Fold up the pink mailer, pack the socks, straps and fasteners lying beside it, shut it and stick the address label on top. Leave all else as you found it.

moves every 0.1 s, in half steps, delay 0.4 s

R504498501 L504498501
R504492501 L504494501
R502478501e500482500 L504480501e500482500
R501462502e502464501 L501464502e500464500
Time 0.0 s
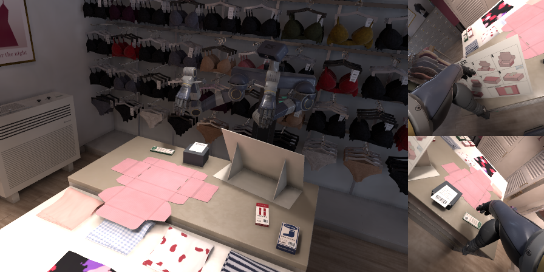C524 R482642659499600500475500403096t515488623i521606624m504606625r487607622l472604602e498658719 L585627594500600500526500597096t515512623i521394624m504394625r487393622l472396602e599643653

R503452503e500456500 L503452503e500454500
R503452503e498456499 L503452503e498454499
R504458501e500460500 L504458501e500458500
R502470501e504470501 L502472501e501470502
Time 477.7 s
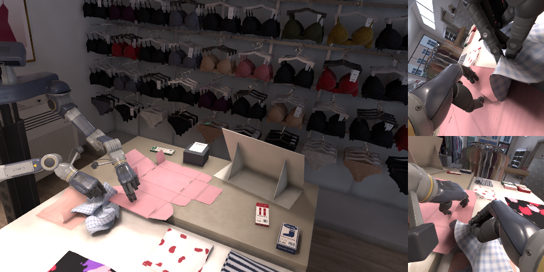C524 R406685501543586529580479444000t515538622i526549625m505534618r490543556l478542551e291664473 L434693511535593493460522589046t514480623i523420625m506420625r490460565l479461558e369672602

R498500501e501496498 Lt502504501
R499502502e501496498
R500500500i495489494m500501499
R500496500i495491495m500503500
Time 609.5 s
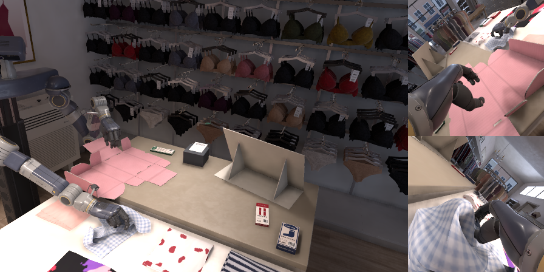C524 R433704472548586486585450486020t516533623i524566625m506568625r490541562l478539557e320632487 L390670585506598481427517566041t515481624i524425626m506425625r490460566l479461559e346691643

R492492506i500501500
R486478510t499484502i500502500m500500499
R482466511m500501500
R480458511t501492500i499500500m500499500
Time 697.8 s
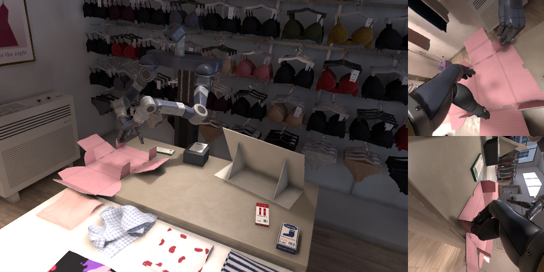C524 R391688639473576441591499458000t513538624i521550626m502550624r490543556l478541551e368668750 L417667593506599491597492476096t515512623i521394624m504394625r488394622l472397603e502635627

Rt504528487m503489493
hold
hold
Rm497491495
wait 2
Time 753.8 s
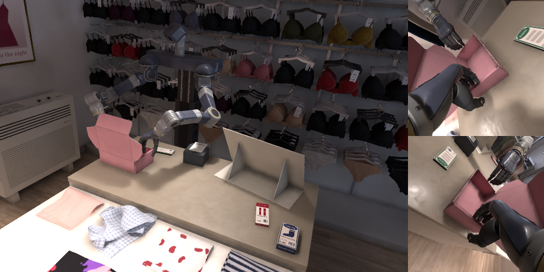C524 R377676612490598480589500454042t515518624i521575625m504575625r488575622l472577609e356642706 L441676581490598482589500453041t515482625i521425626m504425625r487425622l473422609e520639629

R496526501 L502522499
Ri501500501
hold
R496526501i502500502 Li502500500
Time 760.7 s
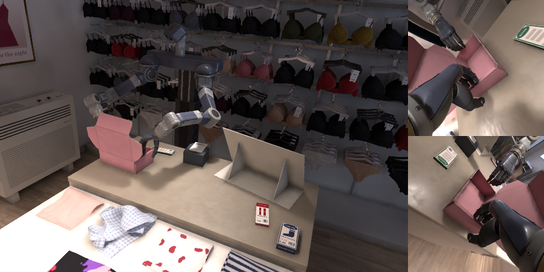C524 R377678611492597478590497456043t515518624i521578626m504575624r488575622l472577609e357643705 L442678581488598482589502454042t515482625i521424625m504425625r487425622l473422609e520641630

R497478503m500501500
Ri499499500m499500499 Li501499501
R499498502i499502500
Ri500503500 Li500498501
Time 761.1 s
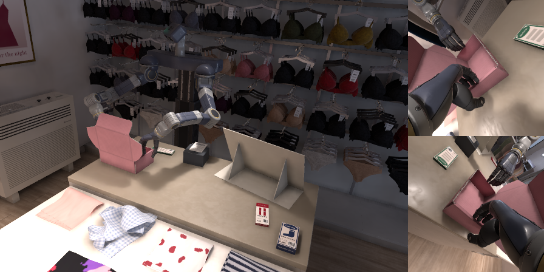C524 R377677611491598480590499456042t515518624i522575625m505575627r488575622l472577609e357642704 L441678581488598482588502453042t515482625i522425625m504425625r487425622l473422609e520641630

R502502501
hold
hold
R500502500
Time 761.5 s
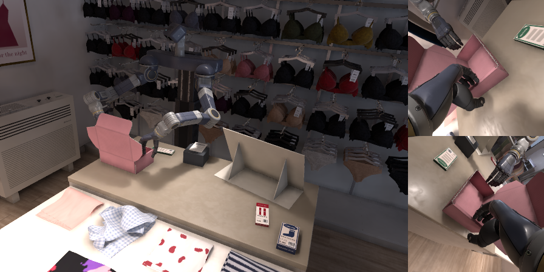C524 R376675612491598480590499456041t515518624i521573625m504576626r488575622l472577609e356641704 L441677581488598482588502453042t515482625i522425625m504425625r487425622l473422609e520641630

R501504498
R502506499
R502506499
R502510501
R499512502
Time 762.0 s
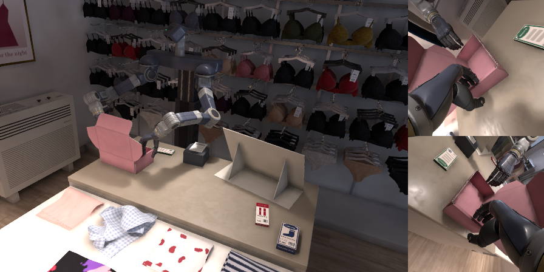C524 R376675612491598480590499456042t515518624i521575625m504576626r488575622l472577609e356641704 L441678581488598482588502453042t515482625i521425625m504425625r487425622l473422609e520641630

R499514502
R498516501 Li501498501
R496520501i500500501
R495522503
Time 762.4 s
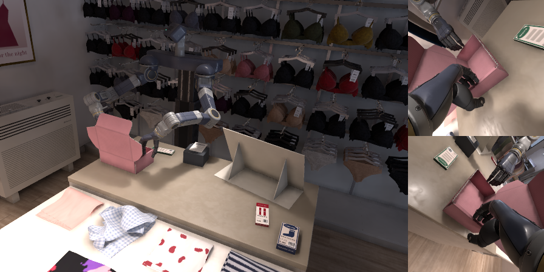C524 R376676612491598480590499456042t515518624i521575625m504576626r488575622l472577609e357642704 L441678581488598482588502453042t515482625i521425625m504425625r487425622l473422609e520641630

R495522503
hold
Li502499501
hold
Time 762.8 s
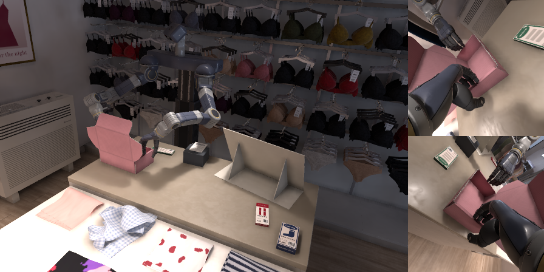C524 R377677612492597479590498456042t515518624i521575624m504576626r488575622l472577609e357643705 L442677581488598482589502454042t515482625i521425626m504425625r487425622l473422609e520641630

R496518501 L504516499
R497498503i501501502e493488502 L506494502499498496500
R501474511503506503500t500502500i501499501m500498499r500499500l500499500 L510468509501494496500t500499500i501501500m500499500r500502500l500503500
R508450530499520498500t501505500r500498500 L516446530501480502500t500494499i500505499m500501500r500501500l500502500e545502511
R517436553494534492500t501510499i500495499m500496499r500497500l500497500 L524438553501462511500t501490499i499507499m500502500r500503500l500503500e569520527
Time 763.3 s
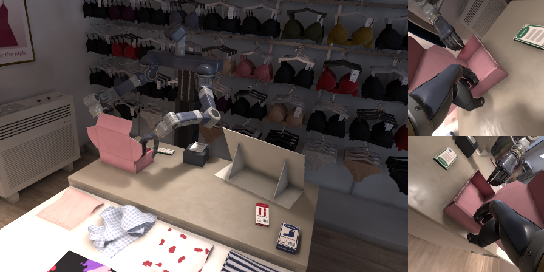C524 R377677612493597478590497456042t515518624i520575625m504576626r488575622l472577609e357643705 L442677581488598482589502454042t515482624i521425626m504425625r487425622l473422609e520641630

R525448568491544489500t501510499i500495499m500496500 L529450569504452516500t500498500i499503499l500502500
R528468571490550486500t500499500i500499499m500499500r500497500l500496500 L528466571505446516500t500498500i499503500r500504500l500504500
R528476565490554486500t500501500i500497500m500499500 L525476568505444516500t500493499i500505499m500503500
R528476561492554485500t499499501m500497501r500496500l500497500 L523480568505446516500t500498500i500503500m500504500r500503500l500504500
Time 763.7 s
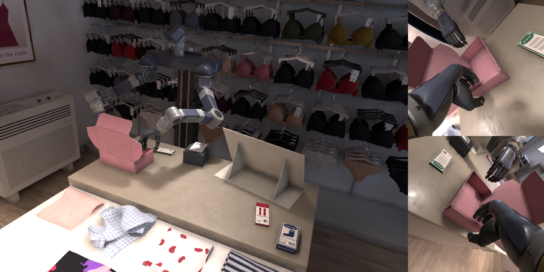C524 R377670615492598480585496447038t515522624i521574626m504574625r488574622l472576609e355642709 L444670584490598482593503464037t515478624i522427626m504425625r487426622l473424609e525640630

R527476563492552485500t500502500i500499500m500499500l500497500 L525480568507446517500m500504500
R525476568490552484500t500510498i500496499m500497499r500496500l500496500 L526480573507444517500t499501501i500502501m500504501r500503500l500503500
R527474569490554484500t500501500i500499500m500499500 L527478577505444516500m500504500r500503500
R530476568490554484500t500505499i500497500m500497500r500496500l500496500e545540532 L527476577505446516500t500497500i500501500m500501500r500504500l500504500
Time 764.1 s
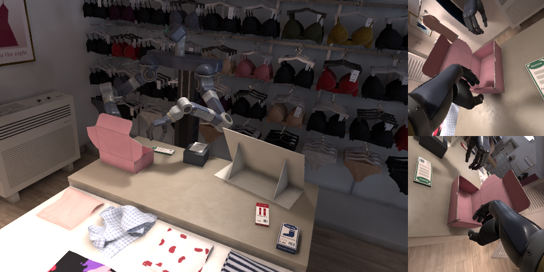C524 R383663630492596475558484420030t516526624i521570625m504571625r488571622l472572609e354652726 L450663600485597479599516504027t516472624i521433625m504428625r487430622l472428609e540651643

R530478568491552487500t500498501i500499501e546538522 L528478573505446516500t501488497i500506498m500503499l500503500
R528478567491550487500t500501501i500496500m500495500r500497500l500497500e550536509 L529480569505446516500t500499500i500502500m499500500r500503500l500503500
R524482559493546488500i500496500e544530501 L526482560506452514500t500496499i500504500m500502500
R519488548495536490500t499500500i500499500m500501500e531520495 L520486546505462510500t499503502i500500501m500502501
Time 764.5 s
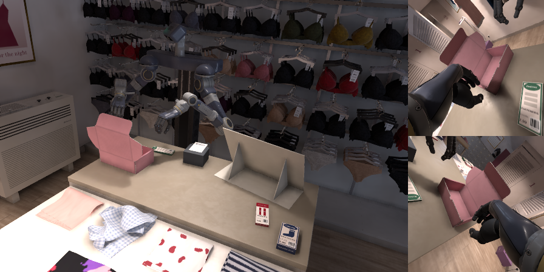C524 R388657645493595470519472406022t515531623i521567625m504568625r488566622l472568609e362663739 L455658615482595476585528544024t515472624i521435626m504433625r488434622l472432609e543663658

R511496526499520496500t500507498i500496499m500499499e514510494 L509494526503480503500t500498500i500502500m500501500
Rt500502499i500499500m500499500e502502494 L502500509502494501500t501490497i500505498m500503499
R502502501502500501500t501505499i500497500m500497500 Lt500501500i500499500m500502500
Rt501507498i500497499m500497500
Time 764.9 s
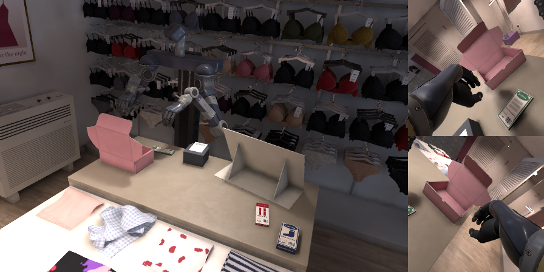C524 R394653659491594466482465408017t515531624i521563625m504564625r488563622l472565609e373672742 L460653629479594472558535573016t515467623i521438625m504434625r488437622l472435609e538672670

R501500502
Rt499494502i500502501m500500501
Le491506502
Ri500503501 Le472518517
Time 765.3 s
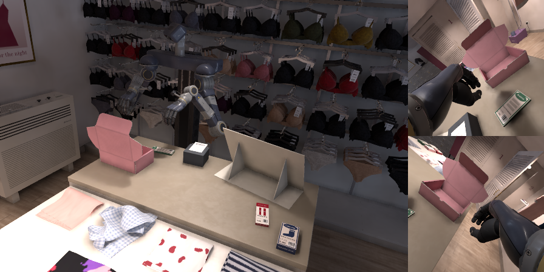C524 R394653661490594467476465409011t515536623i521561625m504563625r488563622l472565609e375673742 L461653631480594472553535577011t515464623i521440625m504437625r488437622l472435609e535673670

Le458526529
Le454524534
Le457520533
L501500502e465514525
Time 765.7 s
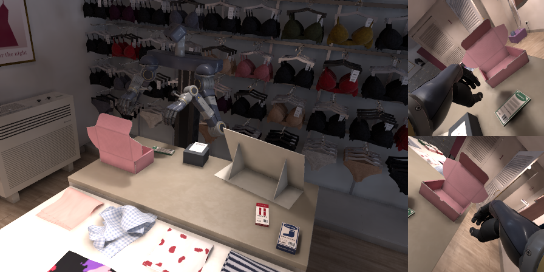C524 R394653661490594467476465409012t515535624i521561625m504562626r488563622l472565609e375673742 L461653631480594472554535577016t515468624i521438625m504437625r488437622l472435609e534674670

Le481508513
hold
hold
hold
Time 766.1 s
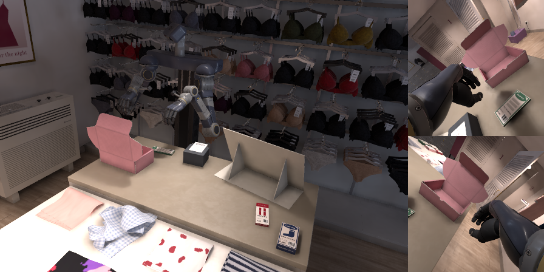C524 R394653661490594467476465409015t515532625i521562625m504562626r488563622l472565609e375673741 L461653631480594472554534577016t515468624i521438625m504437625r488437622l472435609e525679677

Re524512497
Re551526490
Re561530485
Re559526484
Re555520485
